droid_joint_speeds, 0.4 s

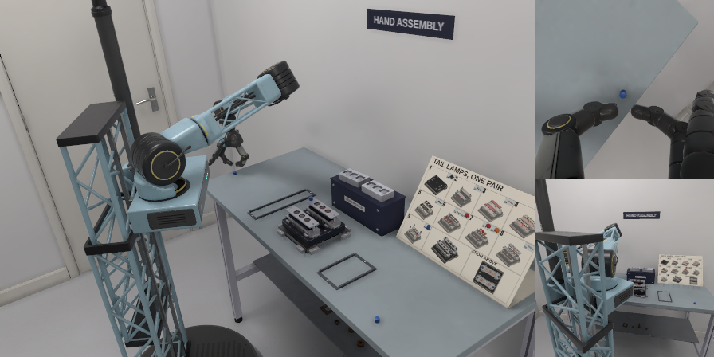R joints -31 75 67 103 -79 65 -20, 228 644 43, 1 0 -100, -85 52 0, 19, tips 0 -22 158, 30 119 162, 0 20 160, -30 125 157. Torso joints 602. Base. Camera 405 -1268 936, -1 89 -46, 99 -4 -10

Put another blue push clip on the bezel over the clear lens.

[0.01, 0.00, -0.02, 0.03, -0.02, -0.02, 0.03, 0.88, 0.000, 0.000, 0.000, 0.000, 0.000, 0.000, 0.000, 0.000, 0.000, 0.000, 0.000, 0.000, 0.000, 0.000, 0.000, 0.000]
